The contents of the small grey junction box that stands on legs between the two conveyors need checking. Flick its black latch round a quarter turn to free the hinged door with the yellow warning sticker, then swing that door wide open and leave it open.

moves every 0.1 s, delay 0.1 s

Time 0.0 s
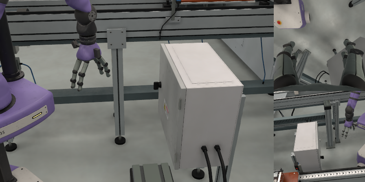C530 R458635509500600500563500577126t518426647i518574647m482574647r482426647e424505476

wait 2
Re502499502
Re505497504
R500501500e507495505
Re508494507
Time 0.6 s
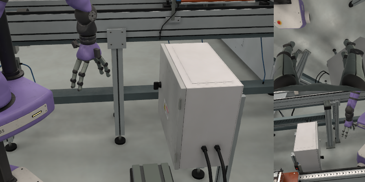C530 R458635509500600500563500577126t518426647i518574647m482574647r482426647e426503477

Re509493508
Re510492509
Re511492510
Re512492511
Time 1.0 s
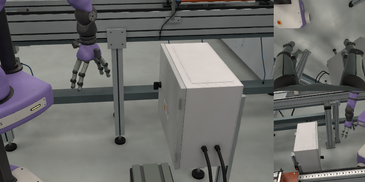C530 R458635509500600500563500577126t518426647i518574647m482574647r482426647e429501480

Re512492512
Re511492512
Re511493512
Re511493512
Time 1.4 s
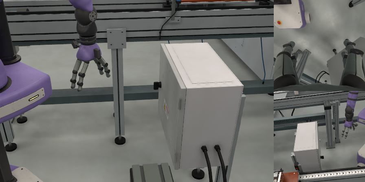C530 R458635508500600500563501577126t518426647i518574647m482574647r482426647e436496486

Re510493512
Re509494511
R500499500e508495510
Re506496508
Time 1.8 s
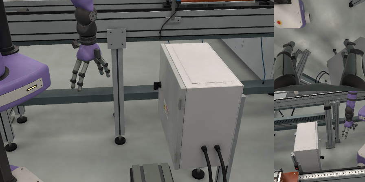C530 R458635509500600500563500577126t518426647i518574647m482574647r482426647e440494491

Re505497506
Re504498504
hold
hold
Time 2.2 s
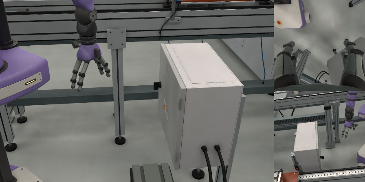C530 R458635509500600500563500577126t518426647i518574647m482574647r482426647e442493492

hold
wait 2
R501501504501499499500
R504504512503497498500
R508507521505495497500e504507509
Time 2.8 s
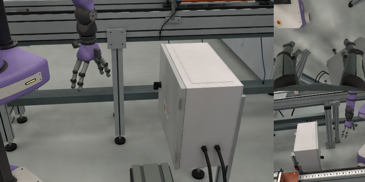C530 R458636510501600501562499578126t518426647i518574647m482574647r482426647e442494493

R512509528507493496500e505511512
R515512535509491493500
R519514541510489490500
R522515545509488488500e504521518
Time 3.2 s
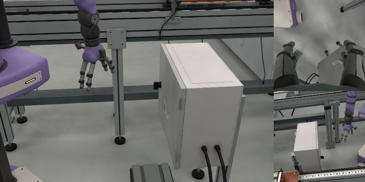C530 R464640521507599511554487583126t518426647i518574647m482574647r482426647e444498498

R525515546509488485500
R529515545507487482500e502527522
R530515542504487480500e501529522
R530514537502489478500e500530522
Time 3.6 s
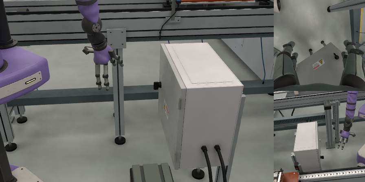C530 R478648544527593526529466590126t518426647i518574647m482574647r482426647e445512509

R529513531499490476500e498531522
R527513524495491476500e497532521
R523512517492493477500e495532520
R520511510489495479500e494530518
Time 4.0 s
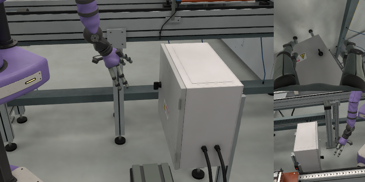C530 R490653555550582528506464593126t518426647i518574647m482574647r482426647e445522516

R516510505487496481500e493528516
R512508501487497483500e493527514
R508507497488499486500e493524512
R505506496489500489500e494519509
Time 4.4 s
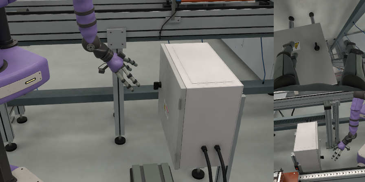C530 R499657557572568516491486599126t518426647i518574647m482574647r482426647e442537524

R503504496491500492500e495515507
R501503497493500495500e496508504
hold
R501500500499500499500
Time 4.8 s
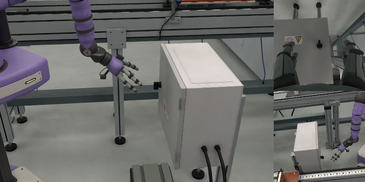C530 R500659555578562508490499600126t518426647i518574647m482574647r482426647e440541526

hold
hold
R504503500t500501500i500499500m500499500r500501500
R509507501t500507500i500494500m500494500r500506500
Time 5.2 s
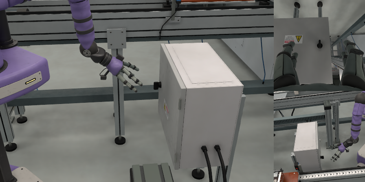C530 R500659555578562508490500600126t518426647i518574647m482574647r482426647e440542526

R514511502t500512500i500488500m500488500r500512500
R516512503t500511500i500489500m500489500r500511500
R518513503t500509500i500489500m500489500r500511500
R518513503t500506500i500489500m500489500r500511500
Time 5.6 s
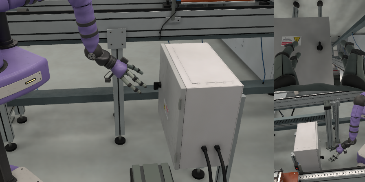C530 R507664556578562507490500600108t518438647i518562647m482562647r482438647e443549525

R517513502t500505500i500489500m500489500r500511500
R515512502t500505500i500489500m500489500r500511500
R513510502t500506500i500489500m500489500r500511500
R511508501t500508500i500489500m500489500r500511500
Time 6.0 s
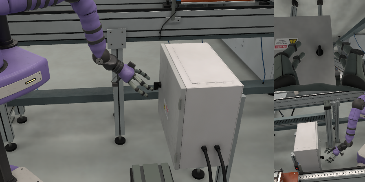C530 R513669557578562507490500600090t518444647i518551647m482551647r482449647e444555524

R509506501t500508500i500489500m500489500r500511500
R507505500t500509500i500489500m500489500r500511500
R505504500t500509500i500488500m500488500r500512500
R504503501t500509500i500488500m500488500r500512500
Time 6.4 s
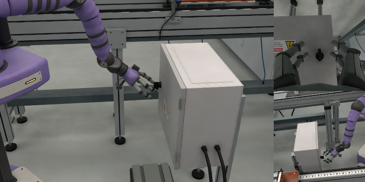C530 R518672557578562508490500600065t518455647i518536647m482536647r482464647e446560523

R503502501t500510500i500487500m500487500r500513500
R503501501t500512500i500487500m500487500r500513500
R502501500t500512500i500487500m500487500r500513500
R501501500t500513499i500488499m500488499r500512499
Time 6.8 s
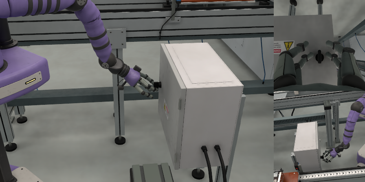C530 R519673557578562508490500600041t518466647i518524647m482524647r482476647e446561523

R501501500t500513499i500493499m500493499r500507499
R501501500t500506500i500494500m500494500r500506500
R501501500t500505500i500495500m500495500r500505500
R501500500t500504500i500495500m500495500r500505500
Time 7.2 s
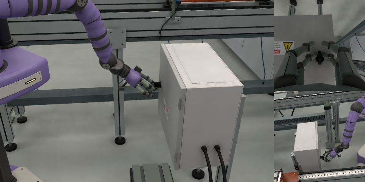C530 R520674557578562508490500600016t518481646i518513647m482513647r482487647e446562523

R500500500502500500500t500505500i500494500m500500499r500501500
R500500501504500501500t500505500i500495500m500500499
R500499501507500501500t500505500i500496500
R500499501510500501500t500505500r500501499
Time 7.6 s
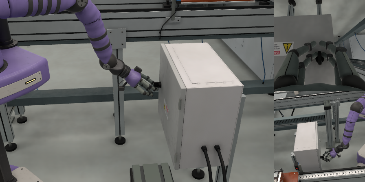C530 R520674558578562509490497599005t518486647i518507647m482512647r482488647e447562522

R500499502514500502500t500505500i500498500
R499499503518500503500t500505500
R499498503519501503500t500505500
R499499503519501502500t500502499i500495498m500497499r500506498
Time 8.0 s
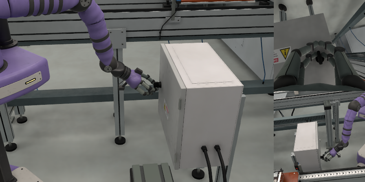C530 R520674559577560524492473596000t518491647i518505647m482512646r482486647e453560516

R499499503518500502500t500509495i500484492m500486494r500518493
R499499504518500503500t500518489i500472482m500474486r500531484
R499498504519500503500t500524485i500465474m500467479r500539476
R499497504518500503500i500466475
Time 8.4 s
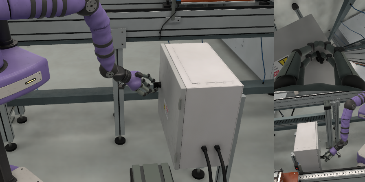C530 R519673560575554538495447585000t518493646i518503646m482508645r482487647e460563507

R500497503518500503500
R500496503518500502500
R499496502518501502500
R499496502518501503500m500470481
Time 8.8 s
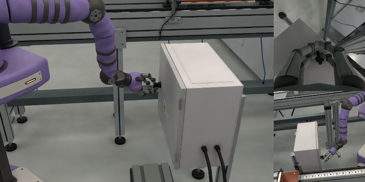C530 R519672562574546550497428570000t518494645i518503646m482507645r482487647e464567501

R500496502518500503500
R500495502517500503500
R499495501517501504500
R499494501517501504500
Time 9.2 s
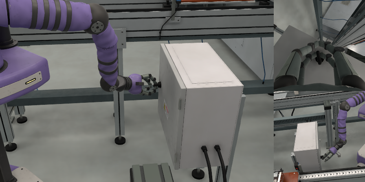C530 R519671563573533560503411545000t518494645i518503646m482507644r482487647e467574492

R500494500517500504500
R500494500517500504500
R500494500516500504500
R500495500515500503500
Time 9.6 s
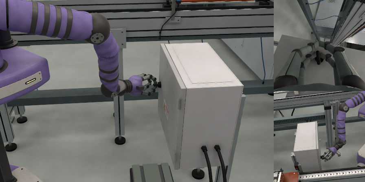C530 R519669564572523566509403524000t518494645i518503646m482506644r482487647e468579487

R500496500510500501500
hold
R500498500500500500500
hold
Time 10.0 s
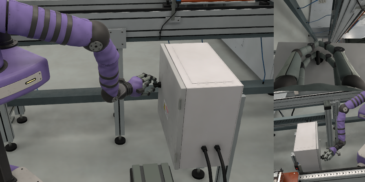C530 R519668564571515569512401509000t518494645i518503646m482505644r482486647e468583484

R498498499
R493498498500497499500
R486498496500493499500
R476498492500489499500
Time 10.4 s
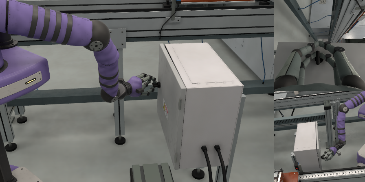C530 R518668564570515570512401509000t518494645i518503646m482505644r482486647e468583484

R467498488500485499500e508491485
R460499484500483500500e508491485
R457499481500482500500
R457499477500481499500
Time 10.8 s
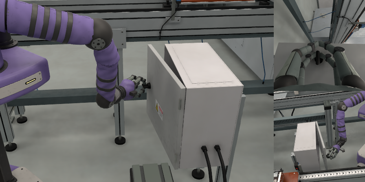C530 R504668559554515583510401511000t518494645i518503646m482505643r482486648e471580479

R459499474500482499500
R460499473500483499500
R461499471500483499500
R463499468500484500500
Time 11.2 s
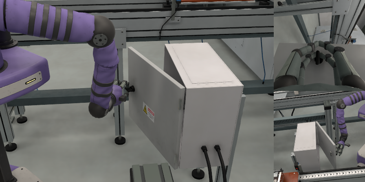C530 R482668548527515595506401514000t518494645i518503646m482505643r482486648e474576473

R465499466500485500500e502498494
R467499464500486499500
R469499463500487499500
R472499461501489500500
